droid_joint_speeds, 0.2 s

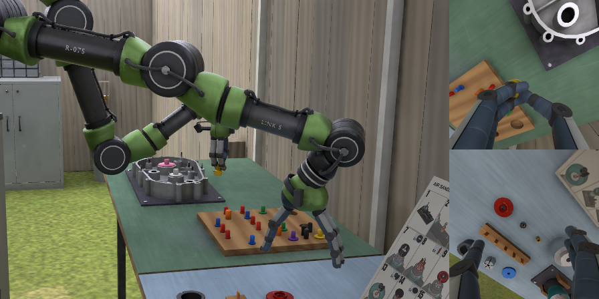R joints 3 73 3 11 -114 18, 707 -237 134, 0 -1 -100, 94 -34 0, 126, tips 0 -75 146, 12 74 147, -12 74 147. L joints 27 11 115 -25 -97 -140, 471 456 134, 2 -7 -100, 26 96 -6, 0, tips 0 -1 140, 12 -1 142, -12 -2 144. Torso joints 655. Base. Camera 668 -1392 567, -10 97 -20, 99 11 3

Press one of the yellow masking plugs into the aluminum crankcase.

[0.00, 0.00, 0.00, 0.00, 0.00, 0.00, 0.00, 0.000, 0.000, 0.000, 0.000, 0.000, 0.000, 0.000, 0.000, 0.000, 0.51, -0.12, 0.17, 0.07, -0.02, -0.07, 1.00, 0.000, 0.009, 0.006, 0.000, -0.004, 0.005, 0.000, -0.002, 0.002, 0.000, 0.000, 0.000, 0.00]
